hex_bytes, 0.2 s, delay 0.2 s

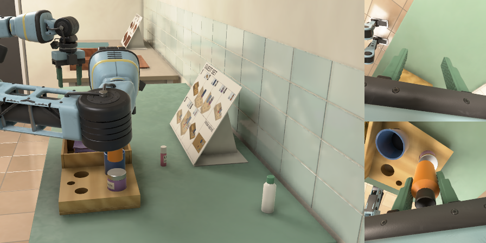R -169 410 1040, 0 100 0, 83 0 -57, 40. L -413 387 1535, -1 100 0, 81 1 59, 61. Base. Camera 1391, 1 33 95, 100 -2 0

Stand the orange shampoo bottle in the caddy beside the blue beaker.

80D5BE82E7F48046BBB5B80080080080080080071E800800800
